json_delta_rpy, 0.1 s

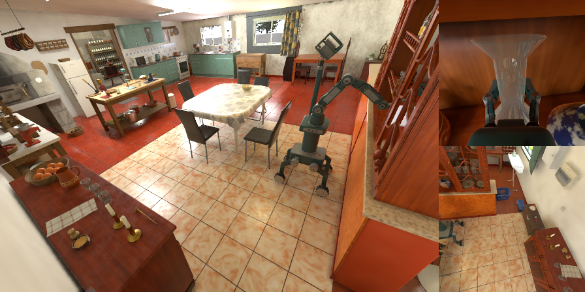R 699 -101 266, 99 -14 0, -14 -99 0, 38. Base. Camera 144 -2065 1000, -48 67 -56, 85 52 -10

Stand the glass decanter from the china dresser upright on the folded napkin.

{"arm": {"position": {"x": -0.2, "y": -0.2, "z": 2.0}, "grip": 0.39}}
